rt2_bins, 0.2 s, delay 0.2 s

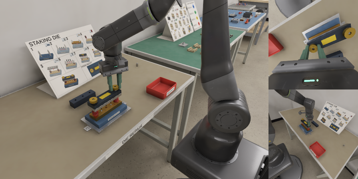R 483 114 124, 0 0 -100, 30 95 0, 29. Base. Camera -36 546 544, 57 -61 -54, -73 -68 0

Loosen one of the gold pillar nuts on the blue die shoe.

0 128 128 128 128 128 137 154 128 128 128
